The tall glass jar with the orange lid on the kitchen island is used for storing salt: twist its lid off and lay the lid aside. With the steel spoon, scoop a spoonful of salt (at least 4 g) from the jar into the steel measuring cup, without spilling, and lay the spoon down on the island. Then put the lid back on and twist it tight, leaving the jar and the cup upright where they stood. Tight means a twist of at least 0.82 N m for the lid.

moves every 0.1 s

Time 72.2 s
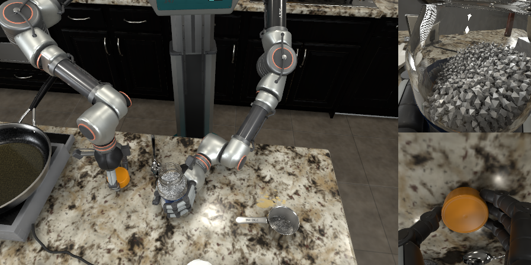C546 R436684378501600498489502599059t500462645i523529646m500538647r477531646e383588436 L476673349442511419419498558022t500528643i523488642m500488644r477482644e561626448

hold
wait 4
R500494501
R500488501
R500477501500499500500
R501466502500497501500
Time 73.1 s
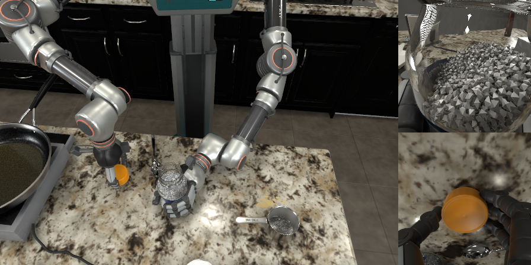C546 R436679378501600498489502599059t500462645i523529646m500538647r477531646e382586436 L476673349442511419419498558022t500528643i523488642m500488644r477482644e561626448

R503455501500495501500
R504448501500492500500e494473500
R505443500500490500500e495469500
R507442499501489500500e500471498
R513447498501488500500e506475496
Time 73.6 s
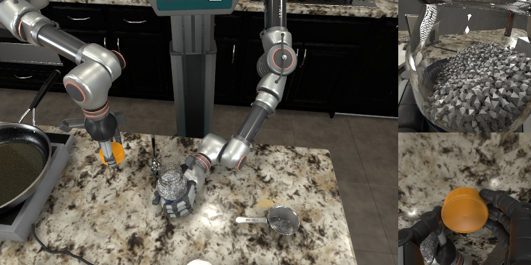C546 R438654378500600497475503597059t500462645i523529646m500538647r477531646e379572436 L476673349442511420419498558022t500528643i523488642m500488644r477482644e561627448

R519455495501488500500
R526465492501489500500
R534473489500489500500
R544483488500489500500
R551491487500489500500e545496480
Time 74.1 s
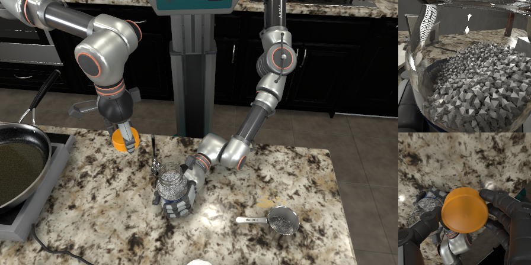C546 R452634373501600498455502589059t500462645i523529646m500538647r477531646e392564429 L476673349442511419419498558022t500528643i523488642m500488644r477482644e561626448

R555494485500488500500e553496480
R555495484500489500500e554499484
R550496485499490500500e551502488
R543497488499491500500e545501493
R530499492499494500500
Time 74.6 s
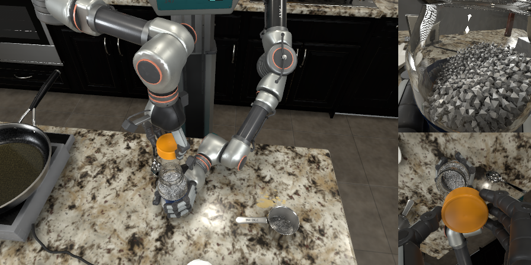C546 R483631364501600499436501577059t500462645i523529646m500538647r477531646e420564422 L476673349442511420419498558022t500528643i523488642m500488644r477482644e561626448

R517499495499497500500
R507499499
hold
R500499501
hold
